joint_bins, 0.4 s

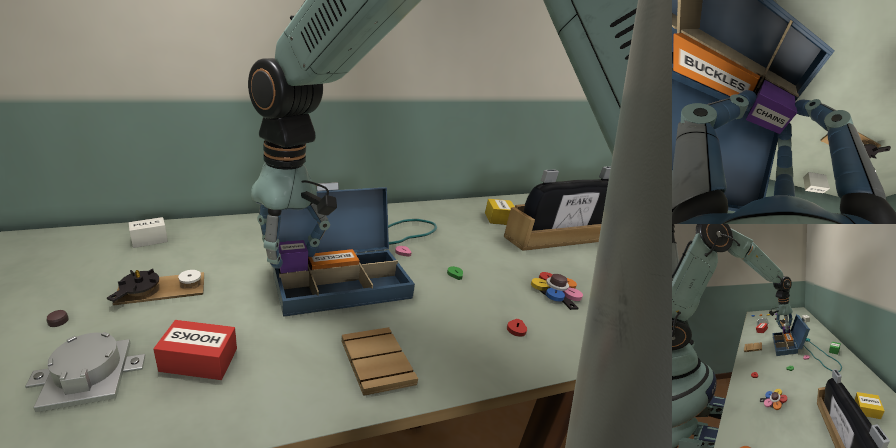R joints -24 20 99 -6 48 -60, 447 201 65, 4 2 -100, 5 100 2, 41, tips 0 -43 147, 17 13 150, -18 12 151. Torso joints 155. Base. Camera -95 313 386, 84 -31 -44, -33 -94 4

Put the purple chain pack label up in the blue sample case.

128 129 129 128 126 128 48 128 128 128 128 128 128 128 128 128 128 128 128 128
